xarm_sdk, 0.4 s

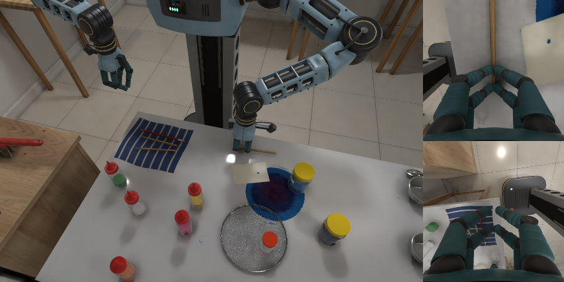R 316 -189 150, 0 0 -100, -99 11 0, 6, tips 19 -11 131, 19 11 131, -19 7 130, -19 -7 130. L 361 239 16, 0 0 -100, 100 7 0, 0, tips 19 7 131, 19 -8 131, -19 -6 130, -19 6 130. Base. Camera 867 312 735, -56 -20 -80, -29 96 -4
right.set_servo_cartesian([316.3, -189.3, 150.0, -179.8, 0.1, -96.2])
right.set_gripper_position(44)
right.move_thumb(18.9, -11.2, 130.9)
right.move_index(18.6, 10.8, 131.3)
right.move_middle(-18.6, 7.4, 130.2)
right.move_ring(-18.6, -7.2, 130.4)
left.set_servo_cartesian([361.3, 239.4, 15.9, 180.0, 0.1, 93.9])
left.set_gripper_position(0)
left.move_thumb(18.8, 7.4, 131.4)
left.move_index(18.6, -8.4, 131.3)
left.move_middle(-18.6, -5.5, 129.9)
left.move_ring(-18.6, 6.2, 130.0)
base.move(0.0, 0.0, 0.0)

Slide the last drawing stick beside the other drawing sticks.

right.set_servo_cartesian([316.5, -189.2, 149.9, -179.9, 0.1, -96.2])
right.move_index(18.6, 11.5, 131.0)
right.move_middle(-18.6, 6.6, 129.6)
right.move_ring(-18.6, -6.3, 130.0)
left.set_servo_cartesian([357.7, 275.9, 23.4, 180.0, 0.1, 94.9])
left.move_thumb(18.6, 5.5, 130.5)
left.move_index(19.1, -4.4, 130.2)
left.move_middle(-18.6, -5.9, 130.3)
left.move_ring(-18.6, 6.3, 130.4)
base.move(-0.1, -0.2, 0.0)
